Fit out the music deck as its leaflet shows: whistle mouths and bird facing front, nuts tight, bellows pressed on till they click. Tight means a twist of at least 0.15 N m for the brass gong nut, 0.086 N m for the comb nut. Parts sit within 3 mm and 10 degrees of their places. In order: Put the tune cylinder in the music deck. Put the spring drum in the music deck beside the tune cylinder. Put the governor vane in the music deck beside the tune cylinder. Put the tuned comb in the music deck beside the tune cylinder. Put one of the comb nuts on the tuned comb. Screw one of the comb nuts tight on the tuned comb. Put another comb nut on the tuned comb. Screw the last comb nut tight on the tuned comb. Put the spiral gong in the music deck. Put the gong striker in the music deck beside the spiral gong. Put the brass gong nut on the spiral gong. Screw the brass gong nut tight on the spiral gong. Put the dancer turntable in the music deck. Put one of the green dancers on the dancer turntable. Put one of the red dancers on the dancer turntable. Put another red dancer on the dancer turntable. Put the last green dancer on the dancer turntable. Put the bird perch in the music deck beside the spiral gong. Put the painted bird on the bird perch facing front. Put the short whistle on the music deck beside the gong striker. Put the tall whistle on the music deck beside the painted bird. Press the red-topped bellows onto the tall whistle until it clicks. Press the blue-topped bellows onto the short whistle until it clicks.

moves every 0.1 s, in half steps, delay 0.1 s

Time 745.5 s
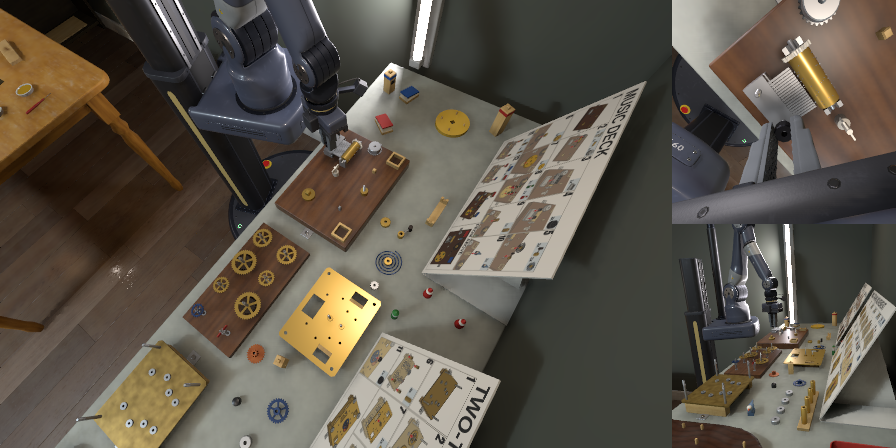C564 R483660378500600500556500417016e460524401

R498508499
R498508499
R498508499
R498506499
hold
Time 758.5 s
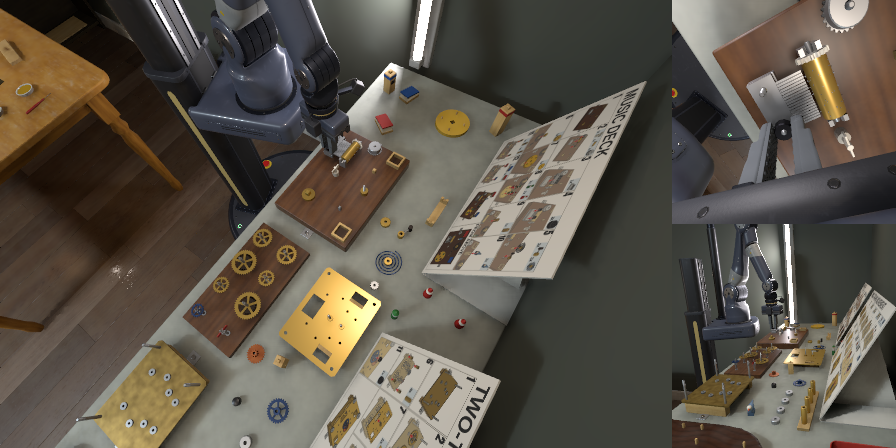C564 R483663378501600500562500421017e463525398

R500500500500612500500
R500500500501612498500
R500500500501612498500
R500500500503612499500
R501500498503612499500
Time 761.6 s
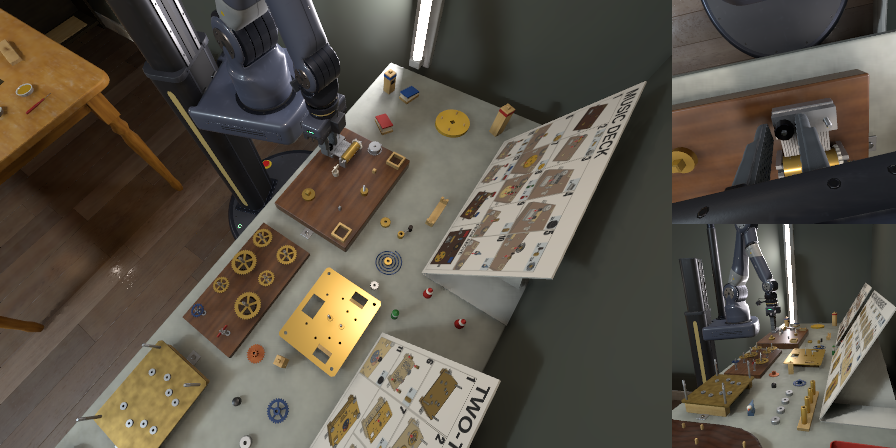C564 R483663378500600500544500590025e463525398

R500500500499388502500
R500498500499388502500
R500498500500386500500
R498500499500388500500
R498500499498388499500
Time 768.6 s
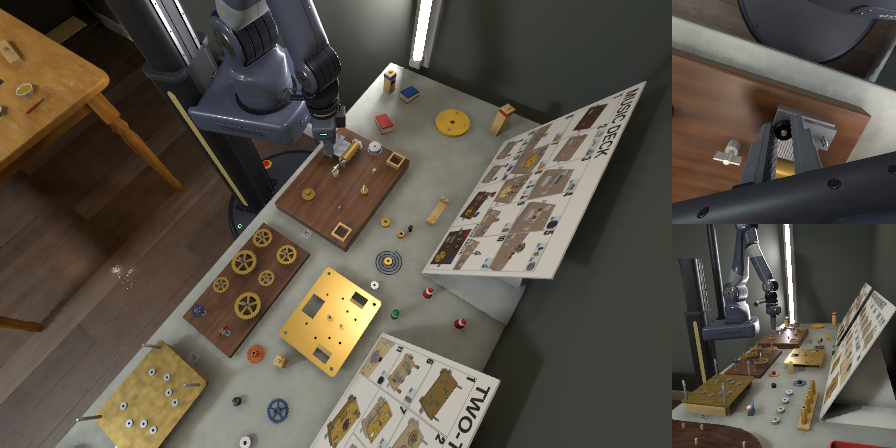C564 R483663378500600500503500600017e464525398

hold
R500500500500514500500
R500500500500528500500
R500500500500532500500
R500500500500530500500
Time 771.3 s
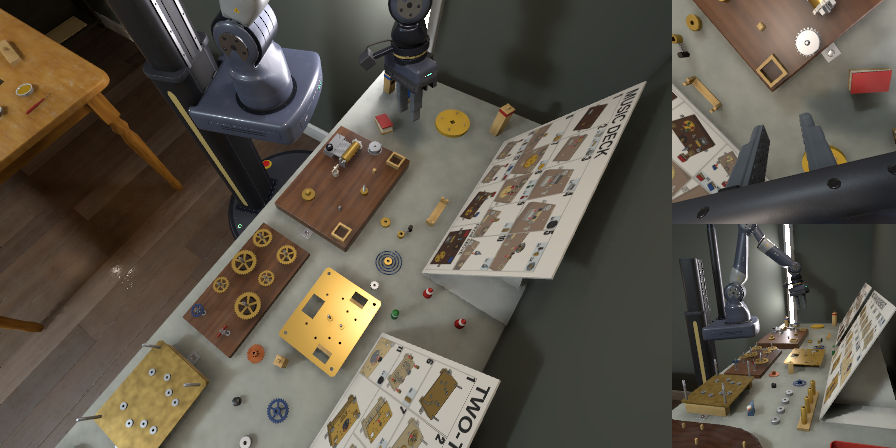C564 R532641380508598480446521582033e470525411

R621500507478436509500
R624500505475436510500
R622500505474438512500
R624500505473440516500
R626500506473442516500
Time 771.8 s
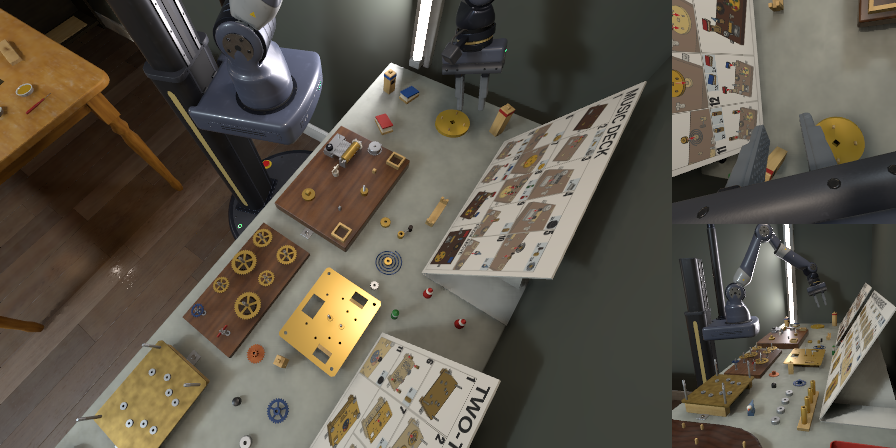C564 R566641382515593465408526531033e491534412

R626498506475444516500
R626498506477448517500
R624498505477454515500
R618500505480462514500
R599508505483470511500
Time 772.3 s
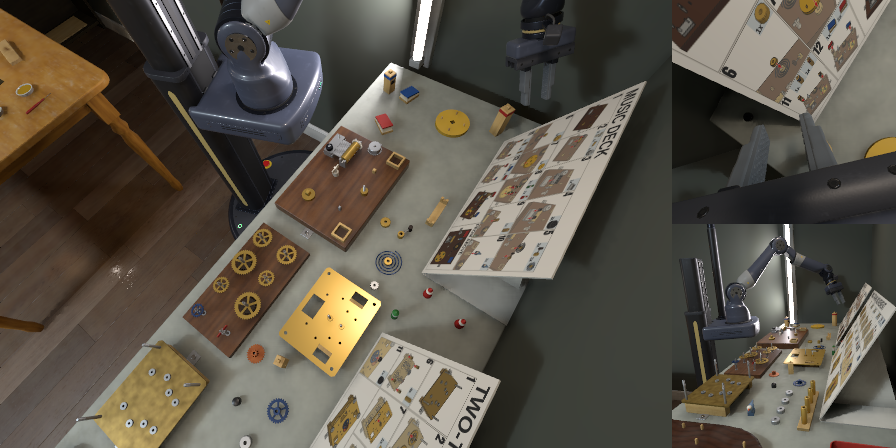C564 R597640383519587455402512482033e513553415

R574518502486478508500
R540526500492486504500
R513530499495492502500
R501518498
hold
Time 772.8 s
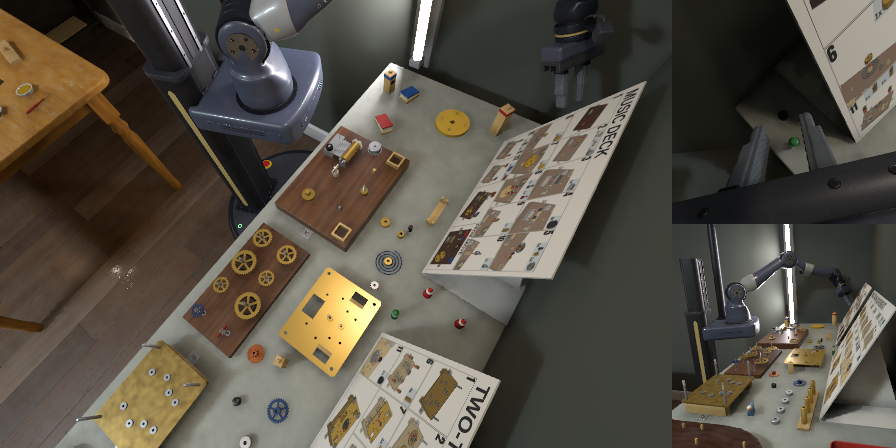C564 R618646384522583449408500460033e524570417

hold
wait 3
R497496497
hold
hold
hold
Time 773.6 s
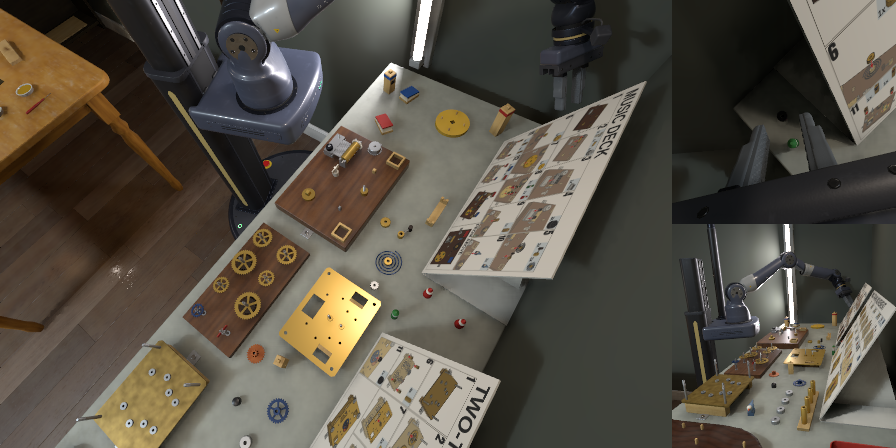C564 R618646384522583449408500460033e524570417

R502514494
R505530491
R508544490
R510552495
R511556498
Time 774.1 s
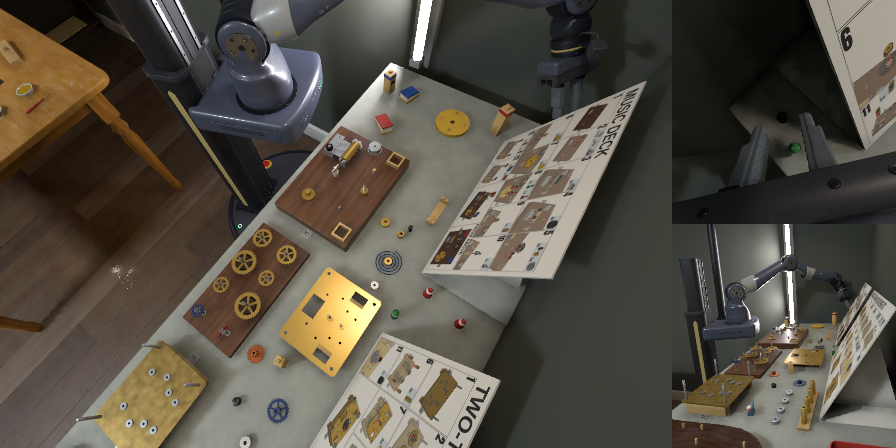C564 R619654382522583449408500460033e526575416

R512556496
R512554490
R511552483
R510544478
R509538476
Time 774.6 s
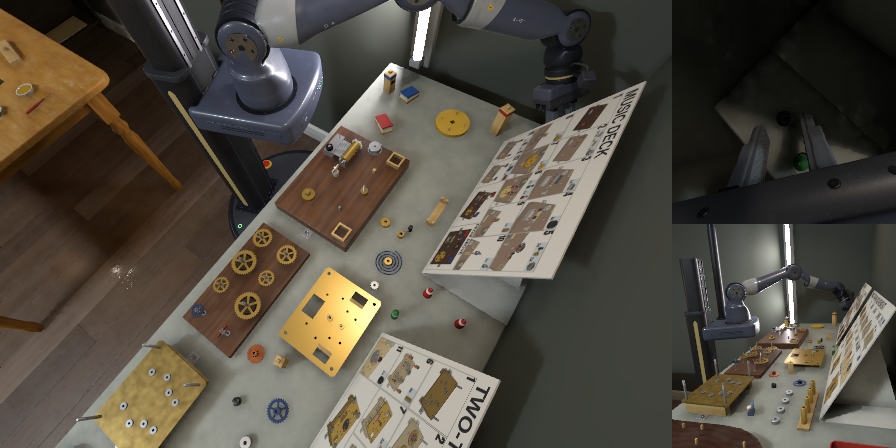C564 R623669380522583449408500460033e531588415

R507528481
R504516489
R500506494
hold
R496500499502500501500
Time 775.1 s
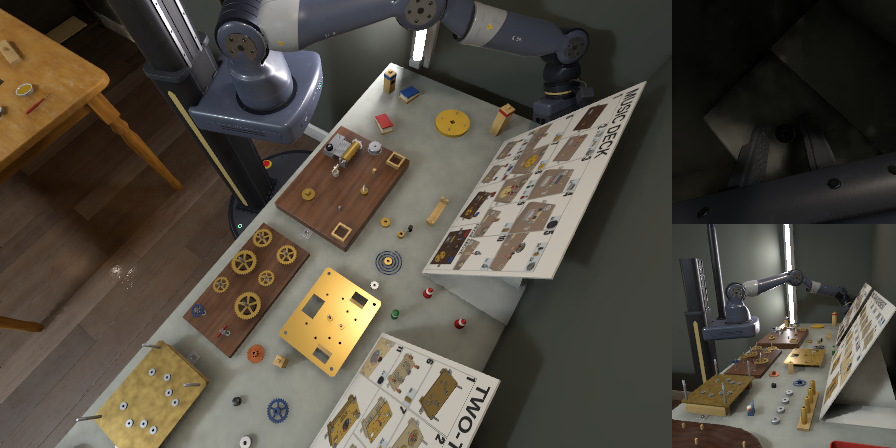C564 R625675376522583449408500460033e532596413

R498498499502500501477
R498498499
hold
hold
hold
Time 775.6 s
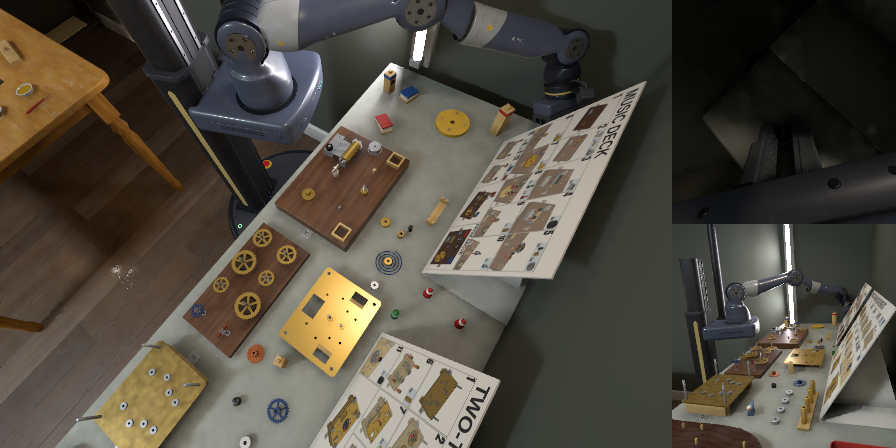C564 R625675376522583449408500460017e532597412

hold
R498476499
R498450499
R496416500500498500500
R492394504500494500500
R488378508500486500500
R482374515500480500500
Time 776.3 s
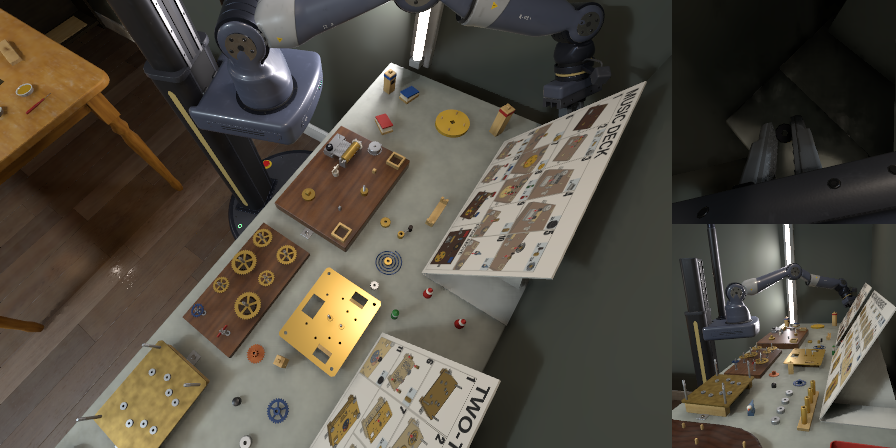C564 R624659377523583450409500458017e530585413

R470394523500476500500
R458420532500476500500
R439454539500474500500
R419482540499472502500
R395496531499466502500
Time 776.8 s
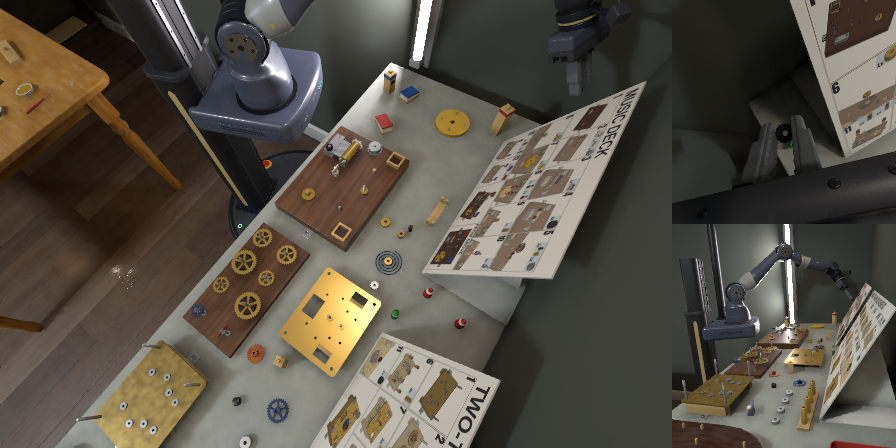C564 R615635384534583456421500439017e515556415

R377498521502460501500
R369500509502458501500
R373502502501458503500
R396502498501464503500
R419500495499472502500
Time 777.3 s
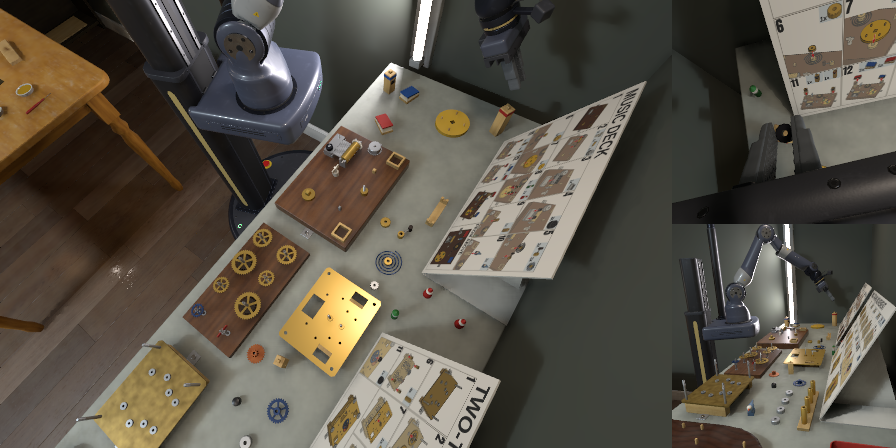C564 R587634389547583469445500416017e490533414

R433500497499476502500
R436500495499476502500
R445500494500480500500
R452500497500482500500
R456500497499484502500
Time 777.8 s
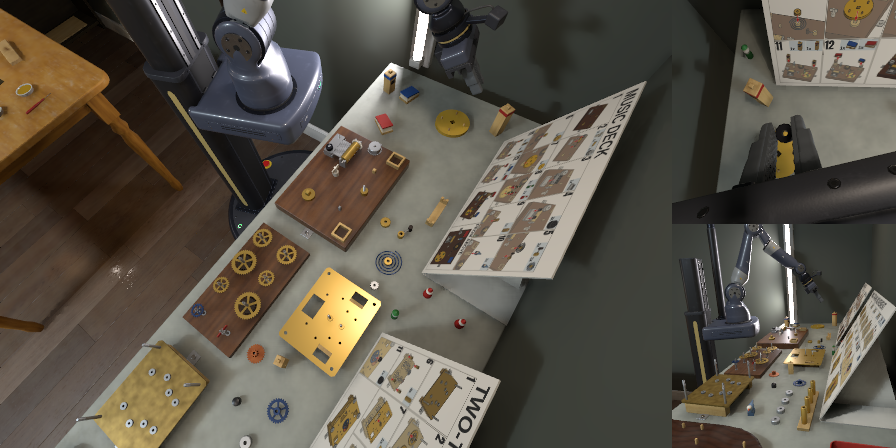C564 R566634389553583482469499405017e475526412

R455500496499484502500
R456500499500484500500
R456498497500484500500
R456498497499484502500
R455500496499484502500
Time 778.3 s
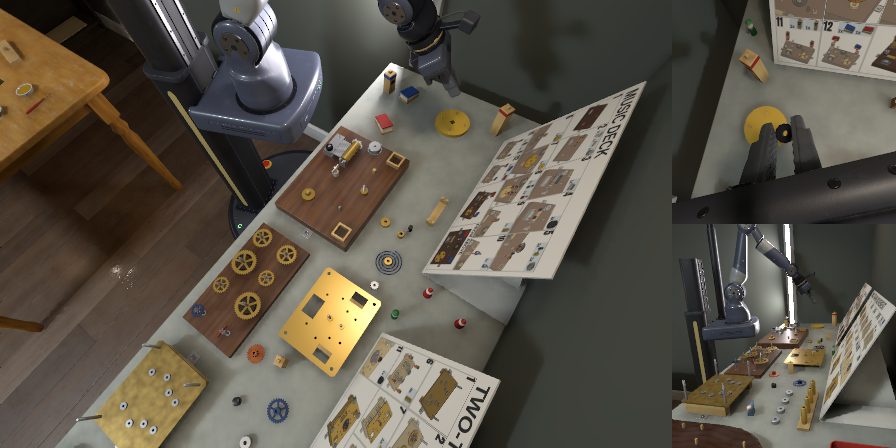C564 R553634389555583491485500401017e466523412

R454502498500484500500
R454500498500484500500
R456500499500484500500
R454500498499482502500
R446500497499480502500
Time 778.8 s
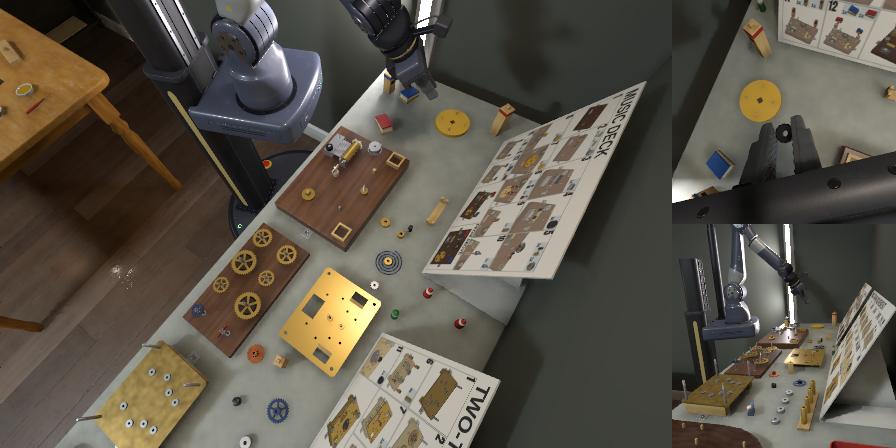C564 R542634388556583499499500400017e458522412

R437500496500480500500
R433500497500478500500
R427502496499476502500
R404508494499470502500
R381516494499464502500
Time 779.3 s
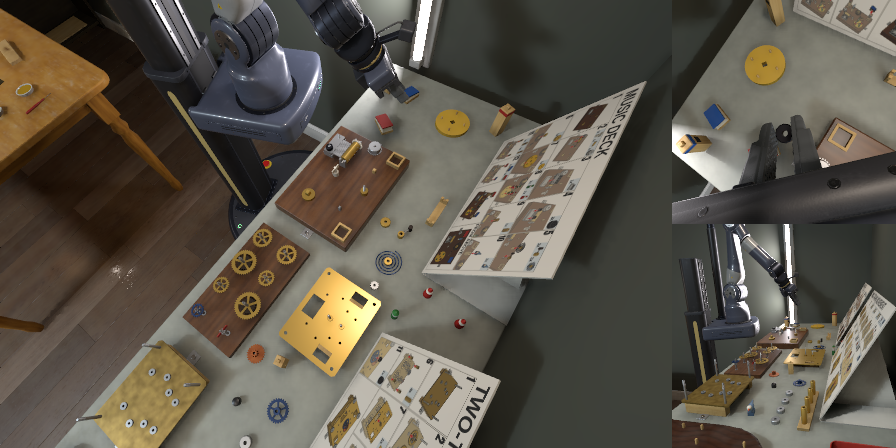C564 R524634388555583511520500402017e449520414

R374532494501464503500
R381552494500468504500
R408574496500472504500
R438586500499476502500
R468576499499484502500
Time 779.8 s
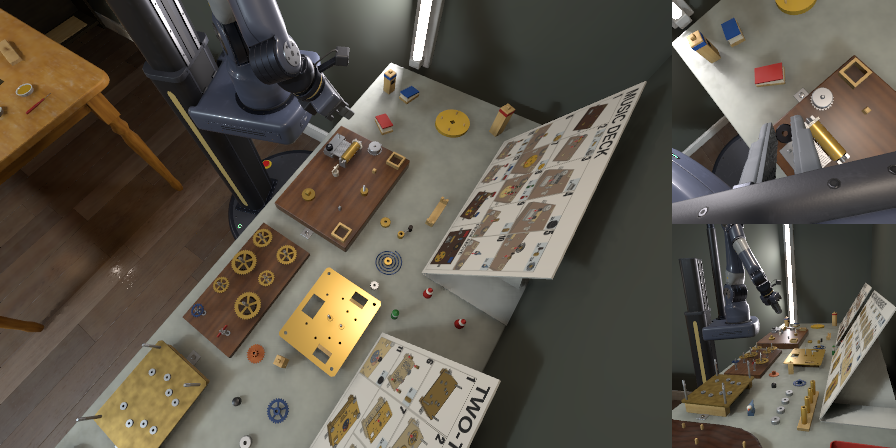C564 R494644387549583527548500412017e449521406

R487554500499490502500
R496528500
hold
R499500502499500502500
R500500500
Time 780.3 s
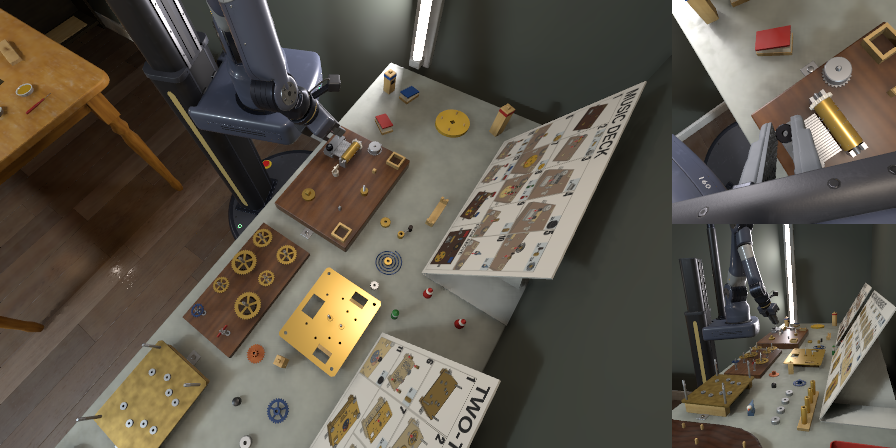C564 R490657387546583531556500417017e455526389

hold
hold
hold
R502500501
hold
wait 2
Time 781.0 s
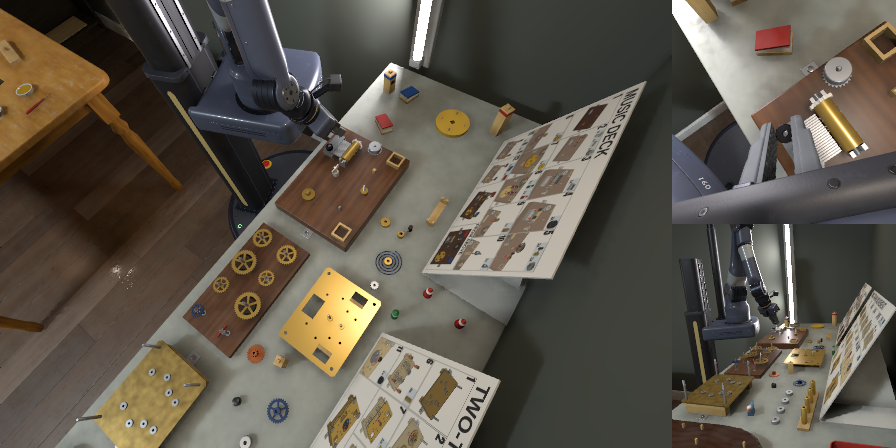C564 R490657387546584531556500417017e455526389

R502502501
R502506501501500498500
R502508501
R501508503
R501510503
R500510500
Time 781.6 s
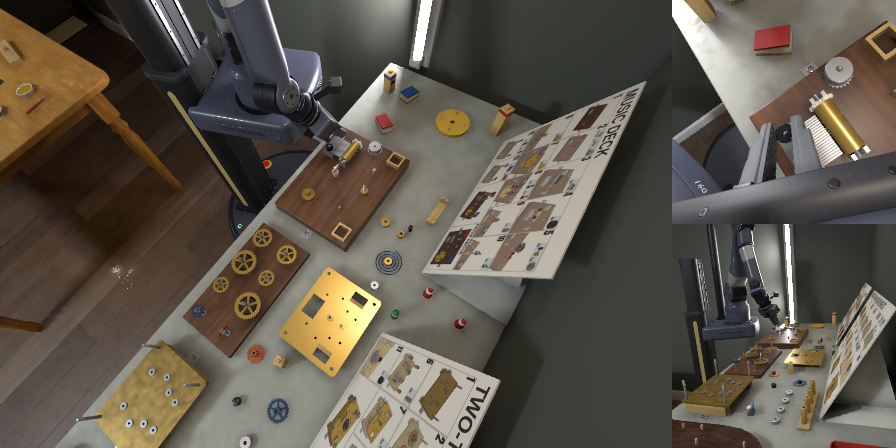C564 R491658387546583531556500417017e456527386

R500500500
hold
R500500500
hold
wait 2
R498496499
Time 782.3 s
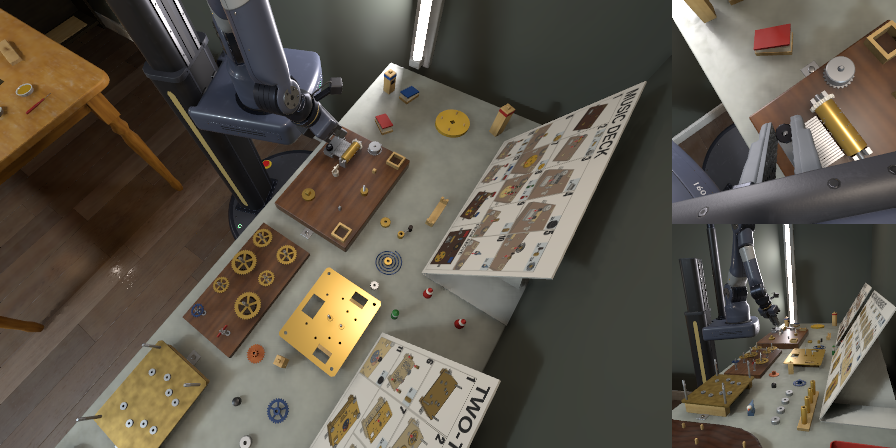C564 R491659387546583531556500417017e457528386

R498492499
hold
hold
hold
R500502500501500498500
R498504499504500495500
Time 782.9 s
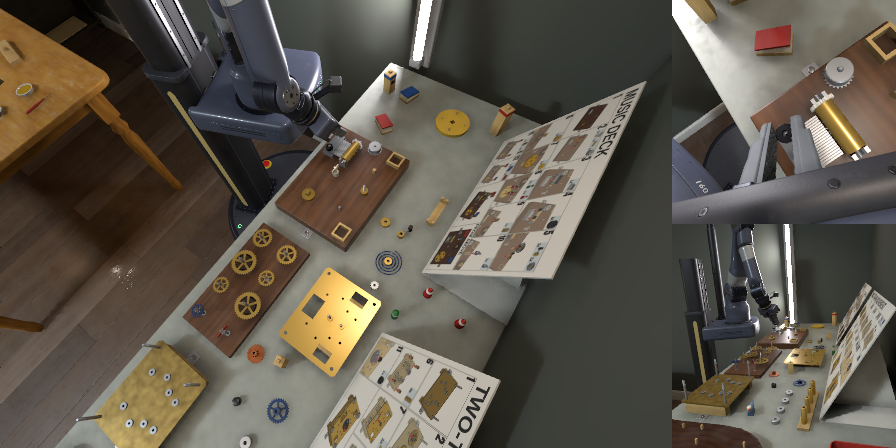C564 R491658387546583531556500417017e456527387

R498506499
R498508499
R500510500
R500510500
R500508500
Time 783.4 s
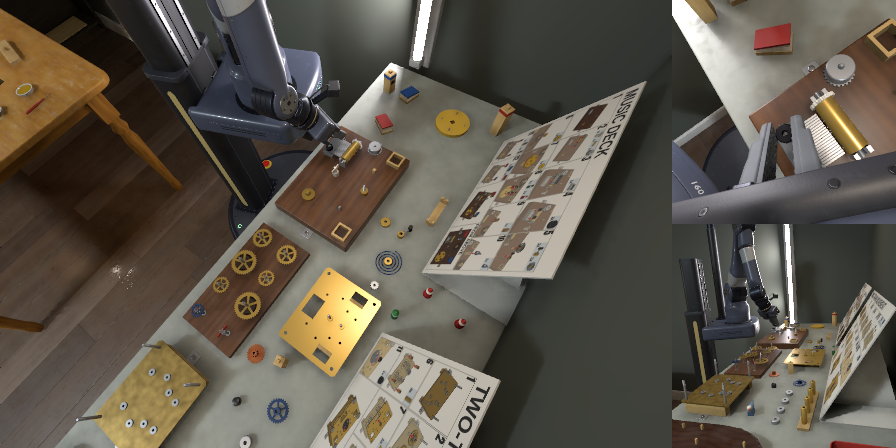C564 R491660387548582532556500417017e457529382

R500508500
R500506500
hold
R500500500
hold
hold
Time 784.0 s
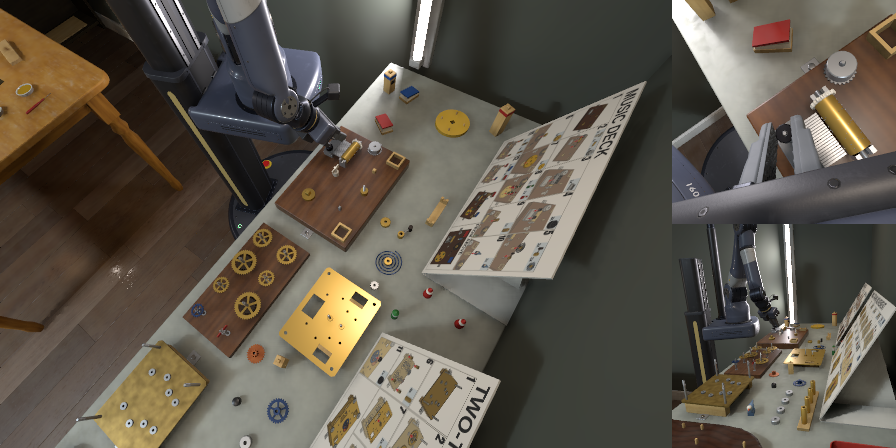C564 R491661387548581532556500417017e458530380

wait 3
R500500500500500500514
R500500500500500500509
hold
hold
R500498500495500507500
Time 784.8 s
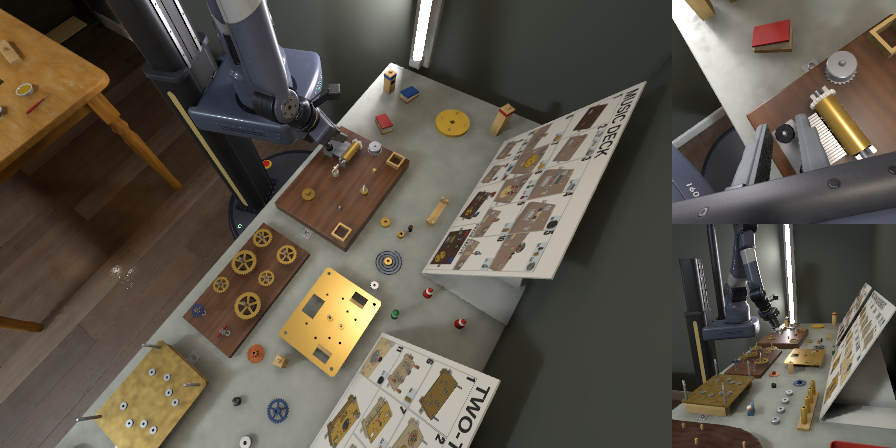C564 R491661387548581533556500417026e458530380

R498498499486500520500
R498500499478500530500
R500500500477500534500
R501500498477500534500
R500500496477500534500
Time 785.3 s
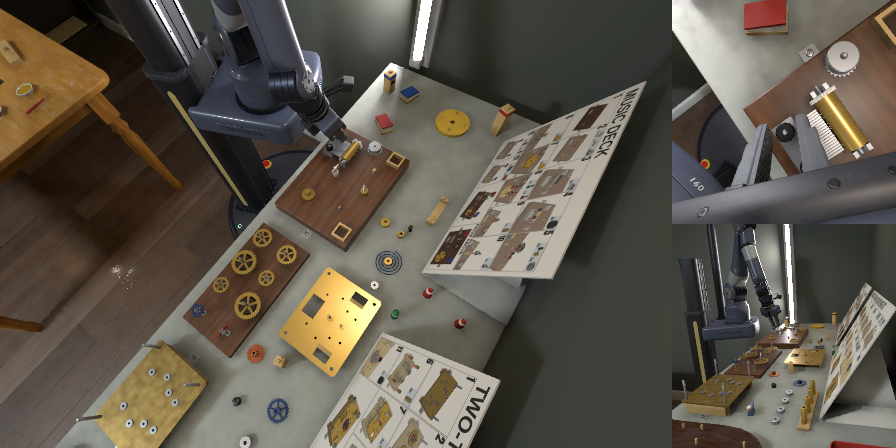C564 R490662387530593521556501417026e460526393

R499502497477502532500
R501504498478502530500
R501504498481482523500
R499502497487440512500
R496500499496408505500
